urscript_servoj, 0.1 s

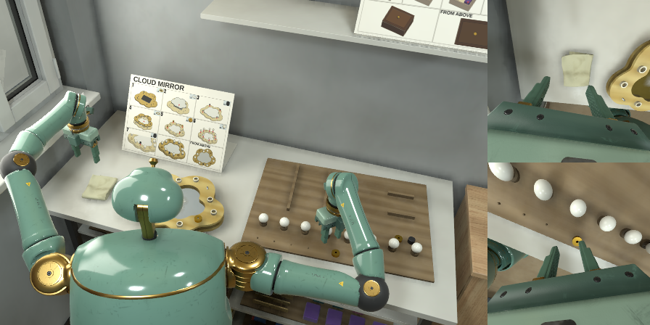R joints 112 114 -66 123 -132 142 -65, 319 -515 88, 0 0 -100, 35 -94 0, 38. L joints 146 28 -125 61 -91 111 -39, 674 269 141, 0 -1 -100, -46 -89 1, 70. Torso joints 106. Base. Camera -585 -162 1163, 76 -7 -65, -7 -100 2
servoj([1.9629, 1.9941, -1.1573, 2.1411, -2.3069, 2.4838, -1.1412]) # right
rq_move(167) # right
servoj([2.5559, 0.4839, -2.1817, 1.0630, -1.5937, 1.9291, -0.6871]) # left
rq_move(93) # left
set_torso([0.106])
set_base([0.000, 0.000, 0.0000])

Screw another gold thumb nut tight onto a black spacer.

servoj([1.9534, 2.0524, -1.2116, 2.1265, -2.2839, 2.3883, -1.2536]) # right
servoj([2.5575, 0.4837, -2.1820, 1.0632, -1.5941, 1.9299, -0.6873]) # left
set_base([0.000, 0.000, 0.0002])
